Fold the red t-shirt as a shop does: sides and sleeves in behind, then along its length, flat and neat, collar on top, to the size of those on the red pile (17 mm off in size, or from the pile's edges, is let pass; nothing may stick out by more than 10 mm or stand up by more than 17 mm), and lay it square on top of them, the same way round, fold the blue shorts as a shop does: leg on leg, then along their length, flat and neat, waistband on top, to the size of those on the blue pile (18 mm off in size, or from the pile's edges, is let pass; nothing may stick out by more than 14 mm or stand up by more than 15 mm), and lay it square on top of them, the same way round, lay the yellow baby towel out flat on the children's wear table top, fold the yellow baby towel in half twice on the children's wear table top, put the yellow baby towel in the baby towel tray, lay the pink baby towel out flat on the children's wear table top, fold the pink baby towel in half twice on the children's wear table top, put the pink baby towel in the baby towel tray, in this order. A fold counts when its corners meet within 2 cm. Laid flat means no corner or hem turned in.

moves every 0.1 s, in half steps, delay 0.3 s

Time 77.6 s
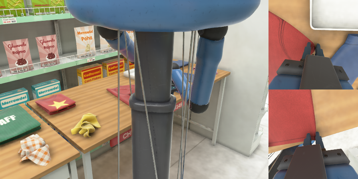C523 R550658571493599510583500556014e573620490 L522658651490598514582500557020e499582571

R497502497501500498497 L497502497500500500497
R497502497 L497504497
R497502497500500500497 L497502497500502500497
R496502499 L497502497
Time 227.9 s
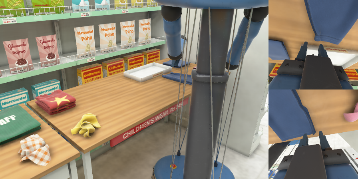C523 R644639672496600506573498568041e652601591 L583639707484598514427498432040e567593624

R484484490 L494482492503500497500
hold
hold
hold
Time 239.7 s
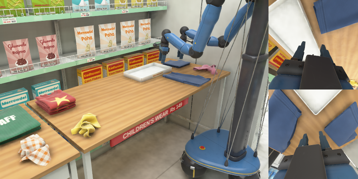C523 R595629722492600504475494597041e673586689 L555630696489599502525505403051e607592633

R473522474497482501500 L509520486502484494500
R474520477497482501500 L508518490500484494500
R478520478498482499500 L509518492500482494497
R479520480498482499500 L508518494502482494507
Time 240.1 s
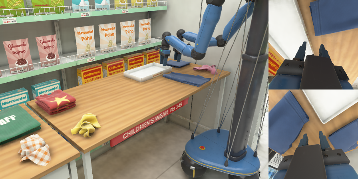C523 R588634715492600501462496592041e669584688 L558635691493600502538505407047e609593628

R479520480498484499500 L508518494502482494500
R481518481498484499500 L508518494502484494500
R482516484498484499500 L506518496502484494496
R486516485498484499500 L507518498502484494500
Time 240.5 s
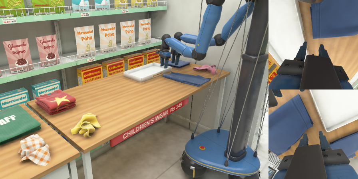C523 R584639711493600499451497587041e664582687 L559638690497600502549503413044e610594627

R489516488498484499500 L507516498502486494500
R491514490500486500500 L506514500501486496500
R494514492500488500500 L506514502501488496500
R496512494498488499500 L506514502501488496500
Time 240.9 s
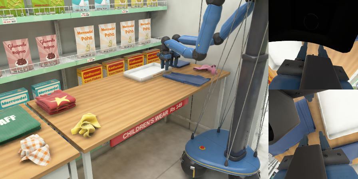C523 R580643707494600497440499580041e661579687 L561643689501600504560502420040e610594626

R497510497498490499500 L504512501501488496497
R496510499500490500500 L504510501501490496507
R498508499500492500500 L503508503501494498500
R500504500500496500500 L503504503501496498500
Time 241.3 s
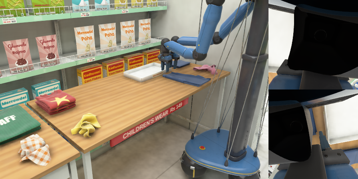C523 R579646706495600496433500574041e659578687 L562646690504600505568501426037e610594626

L502500501
hold
hold
L500500500
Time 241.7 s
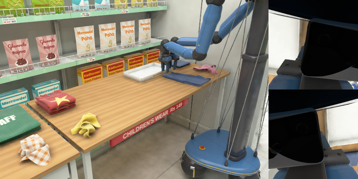C523 R579647706495600495431500572041e658578688 L562647690505600505570500428037e610594626

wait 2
L500500500
R500510500e500510500 L500510500e500510500
R500524500e500526500 L500524500e500526500
R500534500e500538500 L501534498e500536500
R500534500e500536500 L500534500e500536500
